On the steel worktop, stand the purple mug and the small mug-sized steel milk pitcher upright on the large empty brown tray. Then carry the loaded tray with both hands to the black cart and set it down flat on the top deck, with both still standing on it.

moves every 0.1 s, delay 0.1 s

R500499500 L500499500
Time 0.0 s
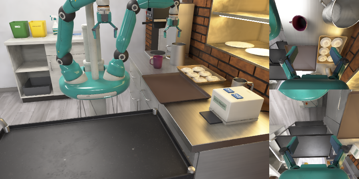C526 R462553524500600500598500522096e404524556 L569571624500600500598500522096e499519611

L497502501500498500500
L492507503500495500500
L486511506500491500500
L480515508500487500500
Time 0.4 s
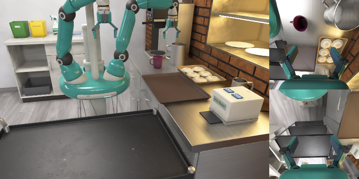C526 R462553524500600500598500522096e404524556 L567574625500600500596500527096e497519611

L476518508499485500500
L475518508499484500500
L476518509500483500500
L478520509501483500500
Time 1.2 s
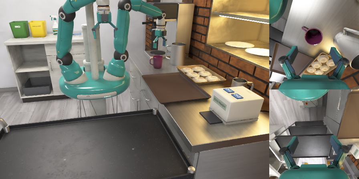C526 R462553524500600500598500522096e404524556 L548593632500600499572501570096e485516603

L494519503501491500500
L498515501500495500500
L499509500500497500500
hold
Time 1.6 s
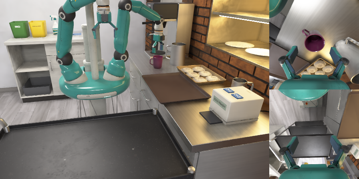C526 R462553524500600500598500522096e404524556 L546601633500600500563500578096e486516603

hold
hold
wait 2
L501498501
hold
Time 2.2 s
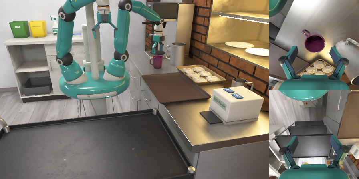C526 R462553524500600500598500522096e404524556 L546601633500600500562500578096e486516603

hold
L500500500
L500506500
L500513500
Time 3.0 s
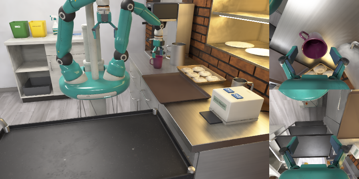C526 R462553524500600500598500522096e404524556 L546611633500600500562500578096e490517605

L500516500
L500510500
L499505500
hold
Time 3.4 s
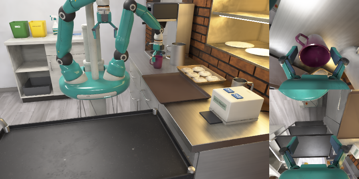C526 R462553524500600500598500522096e404524556 L546618633500600500562500578096e494518607

L500499500
L500498500500500500464
hold
L500499500
hold
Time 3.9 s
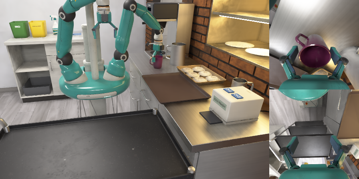C526 R462553524500600500598500522096e404524556 L546618633500600500562500578091e494518607

hold
hold
hold
hold
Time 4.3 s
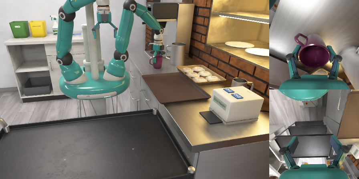C526 R462553524500600500598500522096e404524556 L546618633500600500562500578077e493518607

L500498500
L500493500
L500487500
L500481501
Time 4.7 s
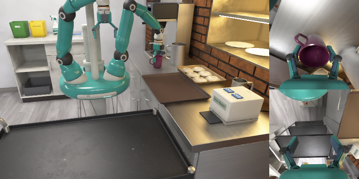C526 R462553524500600500598500522096e404524556 L546617633500600500562500578077e493517607

L500478501
L500481500
L500487500
L500493501
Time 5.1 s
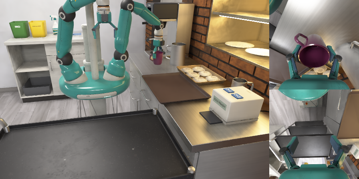C526 R462553524500600500598500522096e404524556 L546609633500600500562500578077e489517605

L500497501
hold
hold
hold
L499498492500502500500
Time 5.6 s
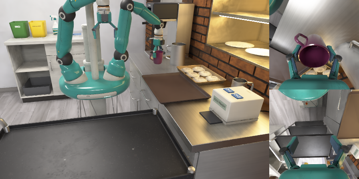C526 R462553524500600500598500522096e404524556 L546608633500600500562500578077e489517605

L499498482500505500500
L498498470500510500500
L498497460499513500500
L497496454499515500500
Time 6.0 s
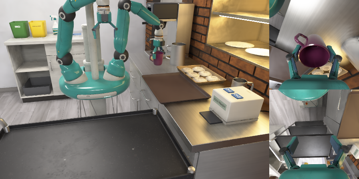C526 R462553524500600500598500522096e404524556 L545608623500600501570500571077e485516606

L497495450499517500500
L497495448499518500500
L497495448499518500500
L497496448499518500500
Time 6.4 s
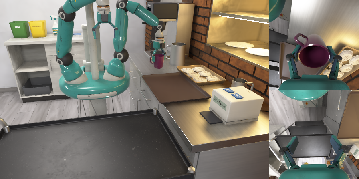C526 R462553524500600500598500522096e404524556 L544607601500600501586499551077e481516616

L497496448499517501500
L496497448499517501500
L496498448499517500500
L496500448499517500500
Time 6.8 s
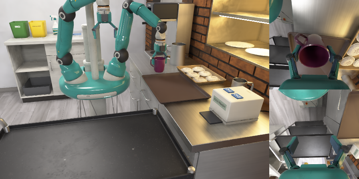C526 R462553524500600500598500522096e404524556 L543606578500600501597499526077e491519621

L496502448499516501500
L496505450499515501500
L496508454499515500500
L496511465499513500500
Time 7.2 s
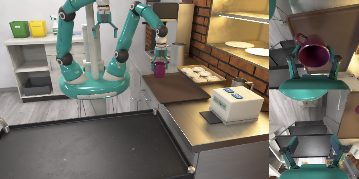C526 R462553524500600500598500522096e404524556 L541608556500600501600500502077e504521612

L497512476499511500500
L499512487499508500500
L500511495499506501500
L500510499
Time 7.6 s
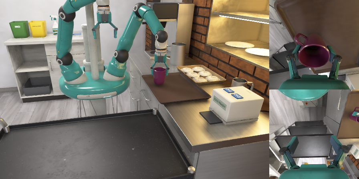C526 R462553524500600500598500522096e404524556 L540614547500600500599500487077e510523604

L499508500500501500519
L499504501
hold
hold
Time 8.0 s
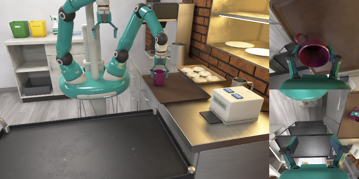C526 R461553524500600500598500522096e404524556 L540617546500600500599500485080e511523602

L500499500
hold
hold
hold
L500490500
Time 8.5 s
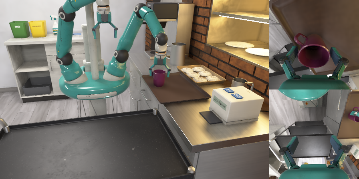C526 R462553524500600500598500522096e404524556 L540617546500600500599500485096e511524602

L501479500499499500500
L503469499496497500500
L508465498493495501500
L520467494490492501500
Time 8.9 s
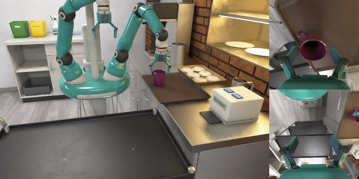C526 R462553524500600500598500522096e404524556 L541609546500600498599500488096e509522605

L531472490488490501500
L540477488487489500500
L545481487486489499500
L548484486486489499500
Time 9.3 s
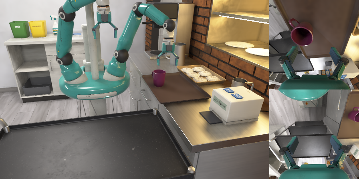C526 R462553524500600500598500522096e404524556 L553597542500598480600500502096e509522607

L549487486487490498500
L550489486487490497500
L550490486487489497500
L550492487487489497500
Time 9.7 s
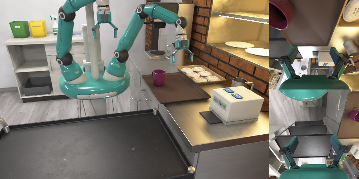C526 R462553524500600500598500522096e404524556 L575591536507592461598500517096e516526603

L551494486488489496500
L551495486488488495500
L551496485488488495500
L551498485488488494500
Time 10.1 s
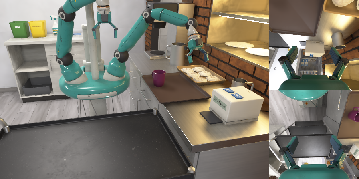C526 R462553524500600500598500522096e404524556 L598589530519583448594500534096e525532597

L550500485488488494500
L550503486488488494500
L549505485488488493500
L546509484488487492500
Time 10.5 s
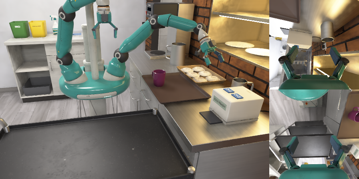C526 R462553524500600500598500522096e404524556 L620589524535571439587500550096e536542592

L542512484489487492500
L534515486491489492500
L526517488492491493500
L516515490495494495500
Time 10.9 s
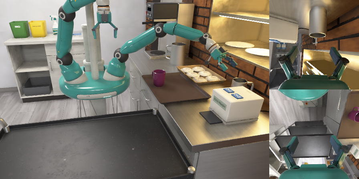C526 R462553524500600500598500522096e404524556 L639594517553556437577500564096e544553586

L508511493497497497500
L502505496
hold
hold
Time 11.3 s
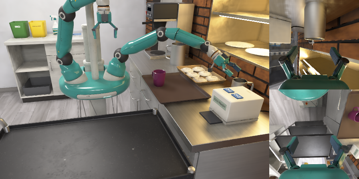C526 R462553524500600500598500522096e404524556 L644600515559550437573500569096e546558584

hold
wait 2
L499499499
hold
hold
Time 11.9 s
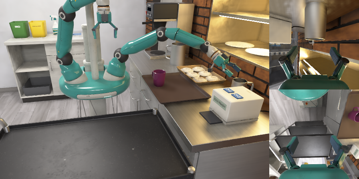C526 R462553524500600500598500522096e404524556 L643600514559550437573500569096e546558583

hold
L502504498
L505511495
L507518492
L508522490
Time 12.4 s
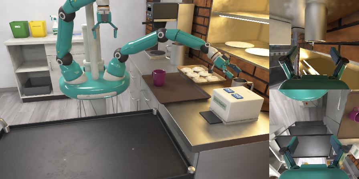C526 R461553524500600500598500522096e404524556 L644602513559550437573500569096e547561582

L508521490
L508518492
L506514494
L504510496
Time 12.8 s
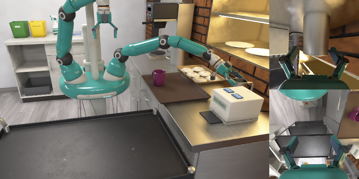C526 R462553524500600500598500522096e404524556 L648612509559550437573500569096e550571578

L502504498
hold
hold
L500498501500499500464
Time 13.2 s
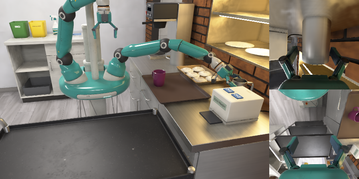C526 R462553524500600500598500522096e404524556 L649615507559550437573500569096e551575577

hold
hold
hold
hold
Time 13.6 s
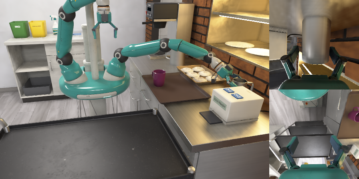C526 R462553524500600500598500522096e404524556 L649615508560550438572500569086e551574577

hold
hold
hold
hold
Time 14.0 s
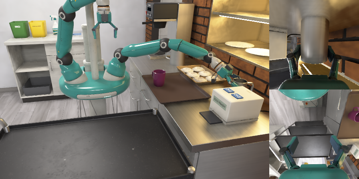C526 R462553524500600500598500522096e404524556 L649615508560550438572500569074e551574577

L500493500
L500487500
L500480501
L500477501
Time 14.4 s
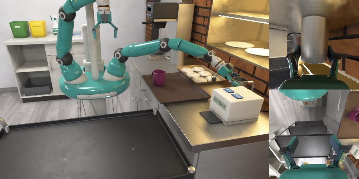C526 R462553524500600500598500522096e404524556 L649612507560550438572500569074e551574577

L500481501
L500487500
L500492500
hold
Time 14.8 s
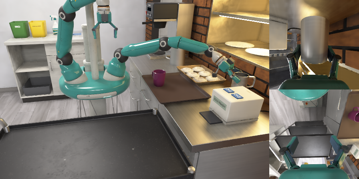C526 R462553524500600500598500522096e404524556 L649605507560550438572500569074e550572576

hold
hold
L496498501500502500500
L490498501500505500500
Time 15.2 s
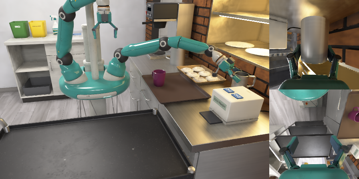C526 R462553524500600500598500522096e404524556 L649605507560550437572500569074e550572576

L482496501500508500500
L474494500500511500500
L463492499500515500500
L455491499500517500500
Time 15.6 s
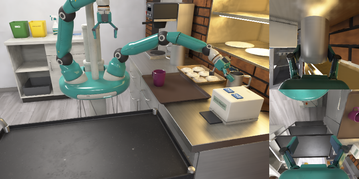C526 R462553524500600500598500522096e404524556 L640604507550550430581500558074e548564580

L450490500500518500500
L447491501500519500500
L446493503500519501500
L446494505500519501500
